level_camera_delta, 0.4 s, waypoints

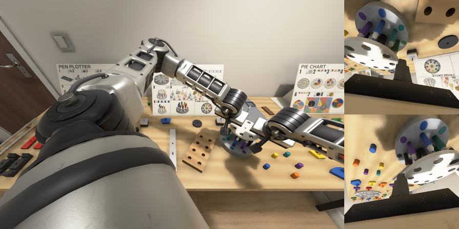R 368 379 283, 38 83 40, -72 0 69, 0. L 265 380 377, 37 83 41, -73 0 68, 0. Base. Head 58 42. Camera 1272, 0 67 74, 100 0 0

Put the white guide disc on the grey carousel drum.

R497503501500500500501 L501502499500500499501 B500500500 E500500
